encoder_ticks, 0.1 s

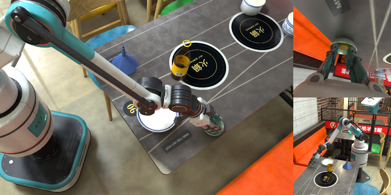R joints -4 49 140 3 49 -5, 857 75 46, 65 9 -75, -15 99 -1, 30. Torso joints 5. Camera 625 -322 918, -5 46 -88, 98 18 4
1997,2609,3643,2082,2602,1989,30,5

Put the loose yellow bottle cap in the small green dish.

1997,2612,3646,2082,2603,1989,20,5
